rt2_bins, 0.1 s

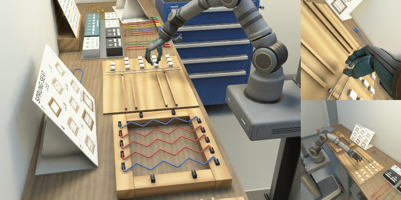R 440 -328 77, -1 0 -100, 100 5 -1, 12, tips 13 27 104, 21 51 105, 6 52 105. Base. Camera 636 1123 743, -10 -85 -51, -99 13 -2

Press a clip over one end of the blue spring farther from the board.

0 124 113 125 127 129 125 216 128 128 128 128 128 128 128 128 128 128 128 128
